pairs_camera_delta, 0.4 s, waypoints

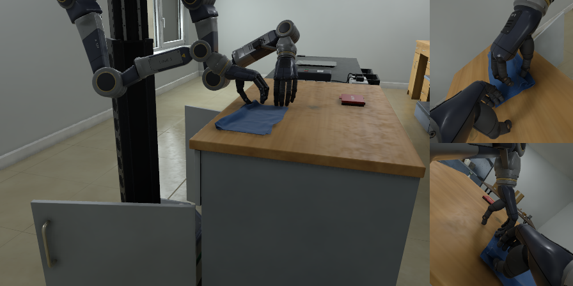R 133 -138 1180, 33 89 30, 94 -29 -20, 25, tips 15 28 124, 21 68 126, 4 67 126, -12 68 121, -28 70 109. L 214 -144 1215, 0 93 38, 19 -37 91, 42, tips 15 -18 124, 21 -76 125, 4 -76 125, -12 -77 122, -28 -79 110. Camera 1151, 1 -94 -35

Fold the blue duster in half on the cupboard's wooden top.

R: position x=-9 y=+1 z=+5 rotation rx=+0.0 ry=+0.0 rz=+0.1 grip=+4 thumb thumb_x=+0 thumb_y=-4 thumb_z=+1 index index_x=+0 index_y=+1 index_z=+0 middle middle_x=+0 middle_y=+0 middle_z=+0 little little_x=+0 little_y=-1 little_z=+0 | L: position x=+0 y=+2 z=+2 rotation rx=+0.5 ry=+0.0 rz=+0.1 grip=+1 thumb thumb_x=+0 thumb_y=+0 thumb_z=+0 index index_x=+0 index_y=+0 index_z=+0 middle middle_x=+0 middle_y=-1 middle_z=+1 ring ring_x=+0 ring_y=+0 ring_z=+0 little little_x=+0 little_y=+0 little_z=+0
